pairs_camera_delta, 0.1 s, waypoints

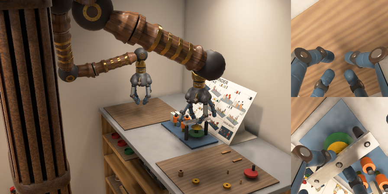R 266 115 1653, 0 93 36, -49 -31 81, 24, tips 0 -22 178, 115 0 177, 0 21 177, -115 0 177. L -25 22 1925, 1 93 36, -75 24 -61, 33, tips 0 26 178, 27 0 179, 0 -26 178, -27 0 179. Base. Camera 826, -1 -93 -36

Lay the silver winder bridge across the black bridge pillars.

R: position x=+0 y=+11 z=+4 rotation rx=-0.2 ry=-0.6 rz=+0.1 grip=-14 thumb thumb_x=+0 thumb_y=+16 thumb_z=-10 index index_x=+0 index_y=+0 index_z=+0 middle middle_x=+0 middle_y=-23 middle_z=-14 ring ring_x=+0 ring_y=+0 ring_z=+0 | L: position x=+0 y=+0 z=-1 rotation rx=+0.4 ry=-0.6 rz=-0.2 thumb thumb_x=+0 thumb_y=+0 thumb_z=+0 index index_x=+0 index_y=+0 index_z=+1 middle middle_x=-1 middle_y=-1 middle_z=-1 ring ring_x=+1 ring_y=+0 ring_z=+0 | base forward=+0 left=+0 turn_left=+0.0
